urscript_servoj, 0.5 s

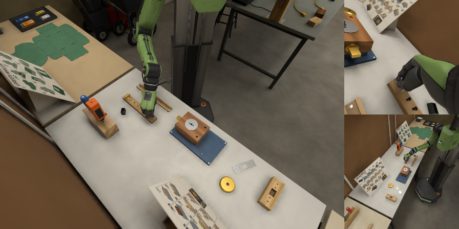R joints -17 23 110 -58 36, 403 -306 51, 5 -2 -100, 93 -38 6, 0, tips 15 39 124, 24 53 125, 6 54 125, -10 41 62. Torso joints 872. Base. Camera 901 -270 806, -54 8 -84, 13 99 1
servoj([-0.2969, 0.4091, 1.9265, -1.0063, 0.6340])
rq_move(255)
set_thumb([0.015, 0.039, 0.124])
set_index([0.024, 0.053, 0.125])
set_middle([0.006, 0.054, 0.125])
set_ring([-0.010, 0.041, 0.062])
set_torso([0.872])
set_base([0.000, 0.000, 0.0000])

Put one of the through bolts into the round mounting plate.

servoj([-0.2970, 0.4204, 1.9619, -1.0453, 0.6518])
set_thumb([0.016, 0.043, 0.123])
set_index([0.023, 0.051, 0.124])
set_middle([0.006, 0.052, 0.124])
set_base([0.000, 0.000, 0.0002])
